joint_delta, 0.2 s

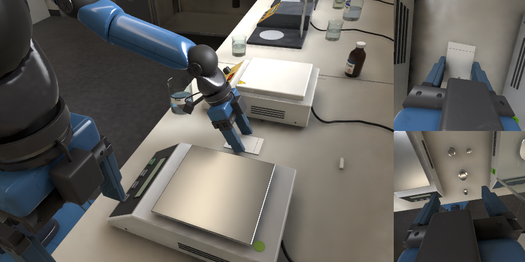R joints 0 48 64 0 -113 0, 681 -216 245, 0 0 -100, 0 -100 0, 94. L joints 0 41 33 0 -47 -1, 735 219 17, 44 0 -90, 0 -100 0, 59. Torso joints 830. Camera 884 -319 518, -35 68 -64, 92 39 -8

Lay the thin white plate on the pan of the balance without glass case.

R500501498500501500500 L500498505500499500495
